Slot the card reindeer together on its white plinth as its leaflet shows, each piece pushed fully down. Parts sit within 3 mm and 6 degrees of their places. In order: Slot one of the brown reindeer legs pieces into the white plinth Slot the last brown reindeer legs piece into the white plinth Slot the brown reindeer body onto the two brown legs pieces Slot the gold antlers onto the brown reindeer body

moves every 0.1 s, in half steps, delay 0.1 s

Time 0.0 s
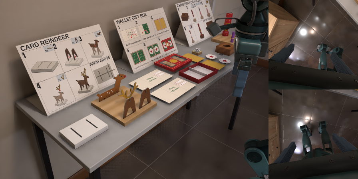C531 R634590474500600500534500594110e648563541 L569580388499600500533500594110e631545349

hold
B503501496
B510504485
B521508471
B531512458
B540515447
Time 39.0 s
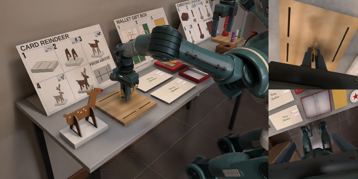C531 R601590515500600500577500564110e647563566 L494647472499600501428499570008e523562409

hold
hold
hold
L500488500
L500474500500498500500
L500460500500490500500
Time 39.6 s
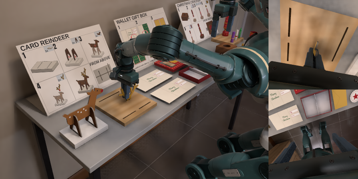C531 R601590515500600500577500564110e647563566 L494646472500600501428499570004e523562409

L500450500500480500500
L500440500500472500500
L498434498500466500500
L496432496500464500500
L496432496500464500500
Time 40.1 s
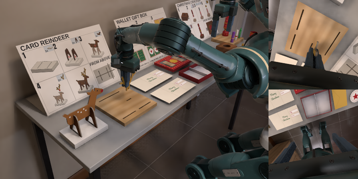C531 R601590515500600500577500564110e647563566 L494629472499600501414499550004e527556407

L497432494498464500500
L495430491498464500500
L493432489500464500500
L489434487500464500500
L488436483500464500500
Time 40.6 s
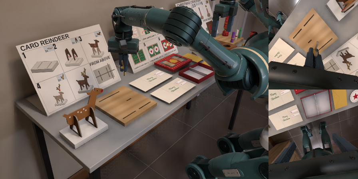C531 R601590515500600500577500564110e647563566 L492610469499600501402499518004e532549406

L484438476500464500500e520474500
L479446468500464500500
L474454459500464500500
L469472451500464500500
L465486446498464500500
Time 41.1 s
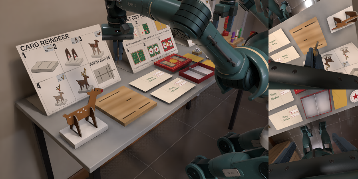C531 R601590515500600500577500564110e647563566 L487595460499600501401499483004e537544404

L462494442498464500500
L462500442500464500500
L464502442500464500500
L464502442500464500500
L464508442498464500500
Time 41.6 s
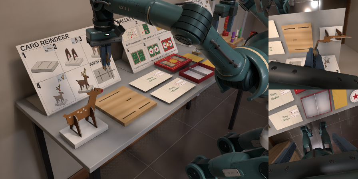C531 R601590515500600500577500564110e647563566 L477594444499600501413500450004e537546400

L466514444498466500500
L474530459500472502500
L483542474500480502500
L493530489500488500500
L498510498500496500500
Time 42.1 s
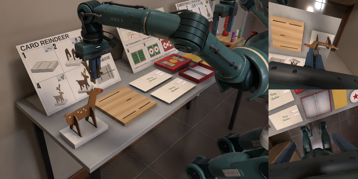C531 R601590515500600500577500564110e647563566 L470601433499600501428500430004e536550397

hold
hold
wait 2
L502508500
L502518500
L502520498
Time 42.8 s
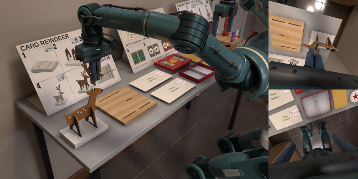C531 R601590515500600500577500564110e647563566 L470603433499600501430500429004e536550396

L500514500
L500514500
L500516500
L500510500
hold
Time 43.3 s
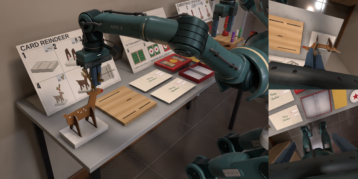C531 R601590515500600500577500564110e647563566 L470607433499600501430500429004e535552395

L500500500
hold
L500502500
L500514500
L500526500
L500522500
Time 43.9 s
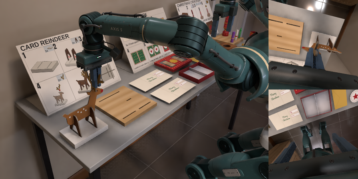C531 R601590515500600500577500564110e647563566 L470610433499600501430500429004e535552394

L500512500
hold
hold
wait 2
L500500500500500500528
hold
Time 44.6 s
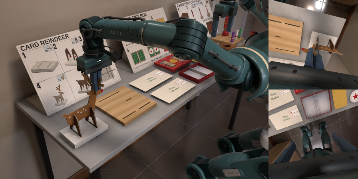C531 R601590515500600500577500564110e647563566 L470612433499600501430500429004e534553394

L500498500
Le503494506
hold
hold
hold
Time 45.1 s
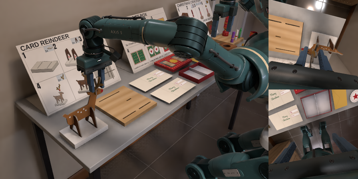C531 R601590515500600500577500564110e647563566 L470612433499600501430500429032e535553395

hold
hold
hold
L500462500
L500422498
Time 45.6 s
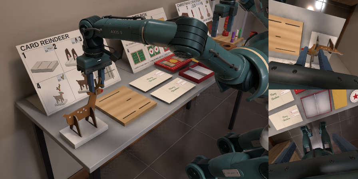C531 R601590515500600500577500564110e647563566 L470611433499600501430500429032e535553395

L499402492
L494404481
L486424458
L484450442
L490476457
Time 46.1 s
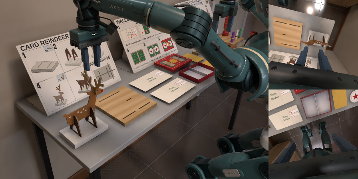C531 R601590515500600500577500564110e647563566 L468587426499600501430500429032e537548399

hold
hold
L500500500
hold
hold
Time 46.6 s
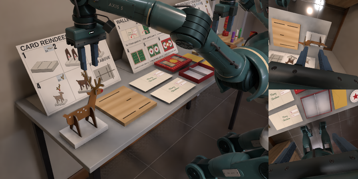C531 R601590515500600500577500564110e647563566 L467586422499600501430500429032e537548398

hold
hold
hold
hold
hold
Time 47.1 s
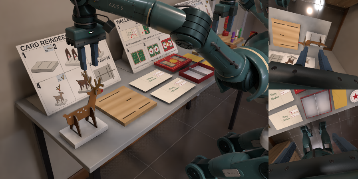C531 R601590515500600500577500564110e647563566 L467586422499600501430500429032e537548398

done
